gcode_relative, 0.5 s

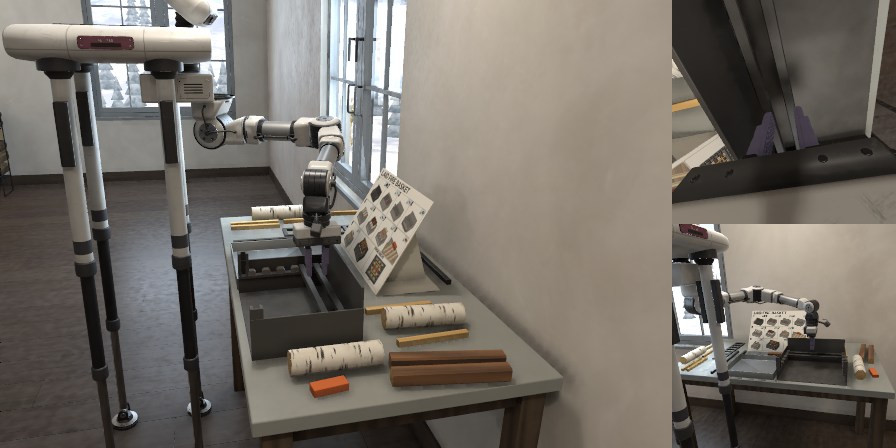R 453 -522 884, 0 -2 -100, -100 0 0, 28. Base. Camera 182 -1728 1424, 24 92 -32, 97 -25 2

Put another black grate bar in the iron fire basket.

G91 G1 X68.9 Y65.7 Z68.2 A-5.9 B0.1 C0.0 S27.7
